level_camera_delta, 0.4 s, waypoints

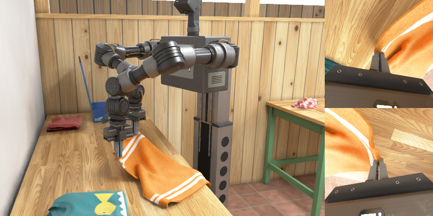R -133 471 1405, 0 100 0, -69 0 72, 5. L -180 485 1163, -1 100 0, 82 1 57, 4. Base. Camera 590, 0 24 97, 100 0 0

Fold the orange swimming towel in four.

R496482504500501500498 L498467504500498500496 B500500500
